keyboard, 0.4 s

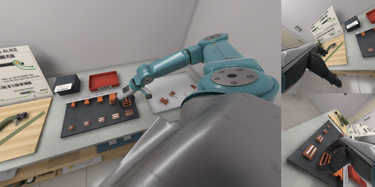R -85 489 316, -3 100 6, -98 -2 -21, 45, tips 15 11 124, 24 70 126, 6 71 126. L -452 303 20, 0 100 0, 75 0 -66, 96, tips 15 12 123, 21 -106 124, 4 -106 125. Base. Head -49 52. Camera 530, 0 78 62, 100 0 0

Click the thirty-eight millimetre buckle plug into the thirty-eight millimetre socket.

R> a2 w2 x15 thumb -1 7 -2 index -1 -4 -1 middle 0 -2 -1
